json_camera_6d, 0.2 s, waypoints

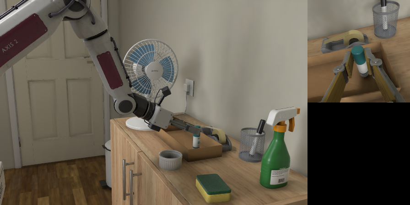R 140 95 1016, 85 36 39, 34 21 -92, 25. Camera 409, 1 -97 -22
{"arm": {"position": [0.140, 0.095, 1.016], "rotation": [0.412, -0.909, -0.059, 0.337, 0.212, -0.917], "gripper": 0.025}}

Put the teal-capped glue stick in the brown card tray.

{"arm": {"position": [0.140, 0.094, 1.016], "rotation": [0.412, -0.909, -0.059, 0.337, 0.212, -0.917], "gripper": 0.046}}
